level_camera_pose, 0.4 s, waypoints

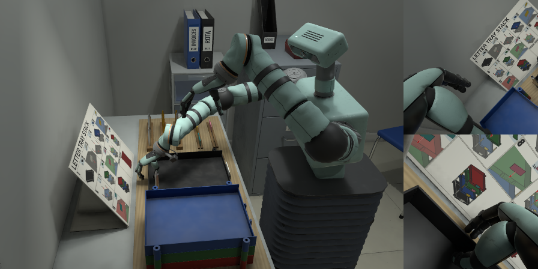R -185 851 1051, 0 100 0, -99 0 -13, 33, tips 13 17 104, 18 62 105, 3 62 105. L 13 441 822, 0 100 0, 100 0 6, 81, tips 13 10 103, 18 -89 104, 3 -90 105. Base. Camera 888, 1 53 85, 100 -3 0
R454713513500600500401500487033t500500500i500500500m500500500 L503610455500600500600500506081t500500500i500500500m500500500 B500500500

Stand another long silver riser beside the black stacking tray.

R454702514500600500401500487033
